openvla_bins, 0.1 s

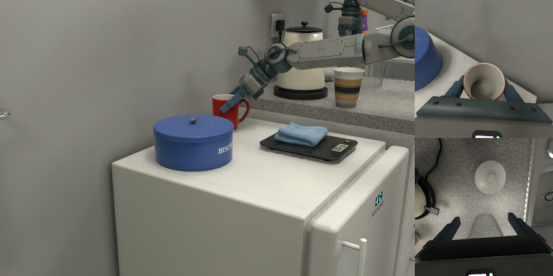R 515 -324 1749, 1 95 31, 58 -26 78, 110. L 53 -99 1413, -73 62 28, 10 -32 94, 78. Camera 425, -1 -95 -31

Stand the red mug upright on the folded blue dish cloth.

128 128 128 128 128 128 255 130 120 123 128 128 128 158
